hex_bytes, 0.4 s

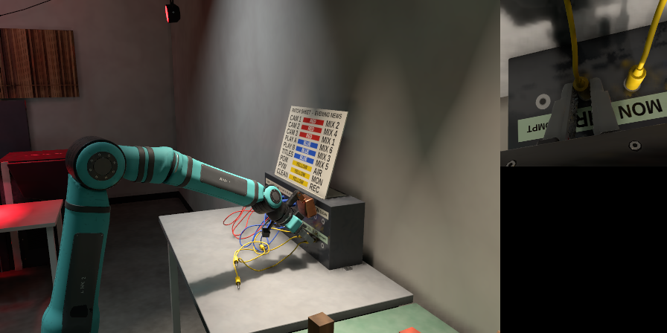R 195 525 1300, 66 71 24, -34 0 94, 15. Camera 604, 0 20 98, 100 1 0

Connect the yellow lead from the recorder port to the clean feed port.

80A8087397FC8097FCAF8
